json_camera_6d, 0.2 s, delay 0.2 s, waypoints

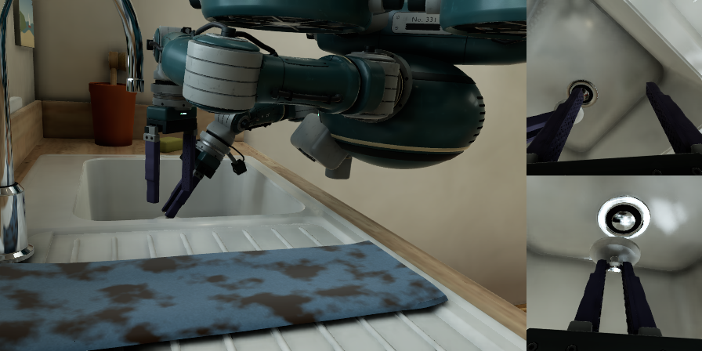R -189 70 890, -55 83 -4, 42 24 -87, 19. L -154 23 731, -7 97 23, -44 18 -88, 80. Camera 395, 7 -97 -23
{"right": {"position": [-0.189, 0.070, 0.890], "rotation": [0.719, 0.499, 0.483, 0.422, 0.239, -0.875], "gripper": 0.019}, "left": {"position": [-0.154, 0.023, 0.731], "rotation": [0.897, 0.164, -0.411, -0.436, 0.177, -0.882], "gripper": 0.080}}

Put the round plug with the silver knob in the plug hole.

{"right": {"position": [-0.195, 0.119, 0.885], "rotation": [0.708, 0.493, 0.505, 0.449, 0.237, -0.861], "gripper": 0.000}, "left": {"position": [-0.154, 0.023, 0.731], "rotation": [0.897, 0.165, -0.410, -0.436, 0.179, -0.882], "gripper": 0.080}}
